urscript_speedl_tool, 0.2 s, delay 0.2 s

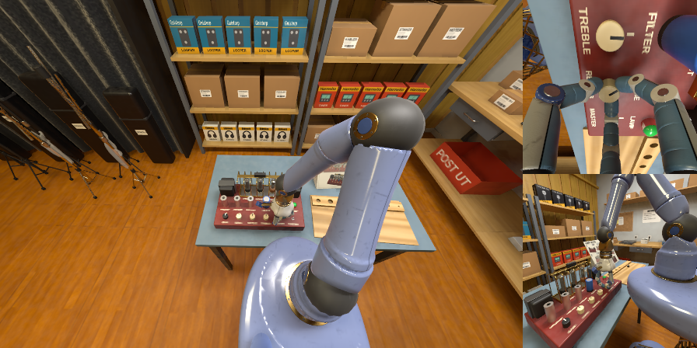R 81 719 322, 0 100 1, 51 -1 86, 17, tips 0 -17 146, 15 7 146, -13 10 146. Base. Head 0 52. Camera 795, 0 79 61, 100 0 0

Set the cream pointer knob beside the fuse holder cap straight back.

speedl(in_tool([0.000, 0.000, 0.000, 0.00, 0.01, 0.32]), a=5)
rq_move(251)
set_thumb([0.000, 0.000, 0.000])
set_index([0.000, 0.000, 0.000])
set_middle([0.000, 0.000, 0.000])
set_base([0.000, 0.000, 0.00])
set_head([0.00, 0.00])
